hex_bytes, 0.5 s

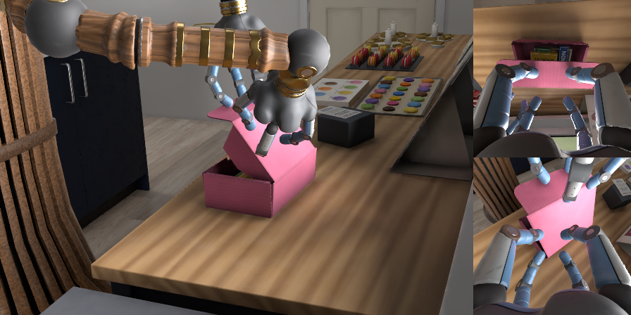R 45 423 1322, -21 69 69, 91 40 -12, 53, tips 0 -37 179, 36 0 178, 0 36 178, -36 0 179. L 10 381 1467, 13 99 -6, -32 10 94, 80, tips 0 50 179, 50 0 179, 0 -50 179, -50 0 179. Base. Camera 1411, -2 34 94, 100 5 0

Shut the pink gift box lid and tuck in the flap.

891A46861639713B3EB9680080080080080080080080080080080080080080080080080080096D800800800800800800800800800800800800800800800
